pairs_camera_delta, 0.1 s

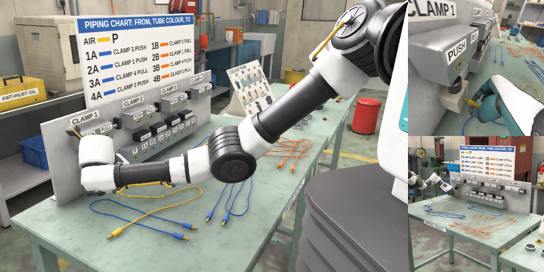R -287 131 917, -43 70 57, 52 -32 79, 3, tips 15 32 124, 16 57 126, 7 43 74, -10 41 66, -21 39 59. Base. Camera 528, 1 -92 -38

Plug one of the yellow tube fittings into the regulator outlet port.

position x=+0 y=+0 z=+0 grip=-3 thumb thumb_x=+0 thumb_y=+3 thumb_z=+0 index index_x=+1 index_y=-5 index_z=-2 middle middle_x=+0 middle_y=+0 middle_z=+0 ring ring_x=+0 ring_y=+0 ring_z=+0 little little_x=+0 little_y=+0 little_z=-1 | base forward=+0 left=+0 turn_left=+0.0
